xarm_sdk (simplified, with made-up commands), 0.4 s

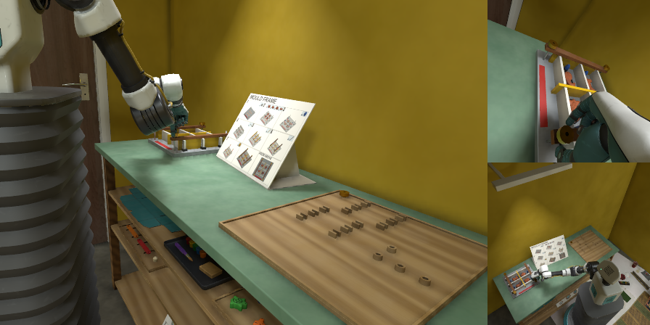R 509 -404 876, -1 -1 -100, 98 -21 0, 20, tips 14 22 124, 15 72 126, 6 43 74, -10 41 66, -21 40 59. Base. Camera -813 -346 1126, 93 -25 -27, -25 -97 5
arm.set_servo_cartesian([508.7, -404.0, 875.9, -179.8, 0.5, 77.6])
arm.set_gripper_position(180)
arm.move_thumb(14.3, 22.2, 123.9)
arm.move_index(14.9, 71.8, 125.5)
arm.move_middle(6.4, 43.1, 73.8)
arm.move_ring(-10.2, 40.8, 65.6)
arm.move_little(-21.3, 39.6, 59.1)
base.move(0.0, 0.0, 0.0)

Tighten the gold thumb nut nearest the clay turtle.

arm.set_servo_cartesian([509.4, -404.4, 876.7, -179.9, -0.1, 123.8])
arm.move_thumb(14.5, 21.8, 123.9)
arm.move_index(15.2, 72.3, 125.0)
arm.move_middle(6.4, 43.3, 74.1)
arm.move_ring(-10.3, 40.3, 65.6)
arm.move_little(-21.4, 38.6, 59.8)
